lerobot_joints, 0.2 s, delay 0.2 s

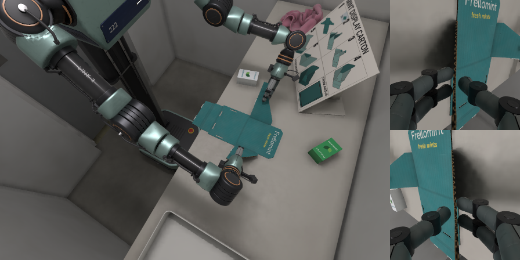R joints 42 7 39 47 -91 80, 594 -147 78, -8 68 -73, 0 -74 -68, 7, tips 0 -14 146, 12 10 147, -12 10 147. L joints 40 7 41 48 -91 80, 594 147 79, -7 -68 -73, 0 -73 68, 6, tips 0 13 146, 12 -10 147, -12 -10 147. Torso joints 851. Base. Camera 633 -402 796, -29 35 -89, 87 48 -10
{"right_j1.pos": 41.5, "right_j2.pos": 6.7, "right_j3.pos": 39.1, "right_j4.pos": 46.8, "right_j5.pos": -91.0, "right_j6.pos": 79.7, "right_grip.pos": 5, "right_thumb_x.pos": 0.0, "right_thumb_y.pos": -13.8, "right_thumb_z.pos": 145.8, "right_index_x.pos": 11.5, "right_index_y.pos": 10.2, "right_index_z.pos": 146.8, "right_middle_x.pos": -11.5, "right_middle_y.pos": 10.2, "right_middle_z.pos": 146.6, "left_j1.pos": 40.4, "left_j2.pos": 6.9, "left_j3.pos": 41.0, "left_j4.pos": 47.7, "left_j5.pos": -90.9, "left_j6.pos": 80.1, "left_grip.pos": 4, "left_thumb_x.pos": 0.0, "left_thumb_y.pos": 12.6, "left_thumb_z.pos": 145.7, "left_index_x.pos": 11.5, "left_index_y.pos": -10.1, "left_index_z.pos": 146.7, "left_middle_x.pos": -11.5, "left_middle_y.pos": -10.1, "left_middle_z.pos": 146.7, "t1.pos": 851.0, "forward.pos": 0.0, "left.pos": 0.0, "turn_left.pos": 0.0}

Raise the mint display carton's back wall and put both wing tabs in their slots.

{"right_j1.pos": 41.6, "right_j2.pos": 6.6, "right_j3.pos": 38.9, "right_j4.pos": 46.8, "right_j5.pos": -90.9, "right_j6.pos": 79.7, "right_grip.pos": 0, "right_thumb_x.pos": 0.0, "right_thumb_y.pos": -8.6, "right_thumb_z.pos": 145.4, "right_index_x.pos": 11.5, "right_index_y.pos": 4.7, "right_index_z.pos": 146.7, "right_middle_x.pos": -11.5, "right_middle_y.pos": 4.7, "right_middle_z.pos": 146.5, "left_j1.pos": 40.4, "left_j2.pos": 6.8, "left_j3.pos": 40.9, "left_j4.pos": 47.6, "left_j5.pos": -90.9, "left_j6.pos": 80.0, "left_grip.pos": 0, "left_thumb_x.pos": 0.0, "left_thumb_y.pos": 9.4, "left_thumb_z.pos": 144.5, "left_index_x.pos": 11.5, "left_index_y.pos": -6.7, "left_index_z.pos": 146.0, "left_middle_x.pos": -11.5, "left_middle_y.pos": -6.6, "left_middle_z.pos": 145.9, "t1.pos": 851.0, "forward.pos": 0.1, "left.pos": 0.0, "turn_left.pos": 0.0}
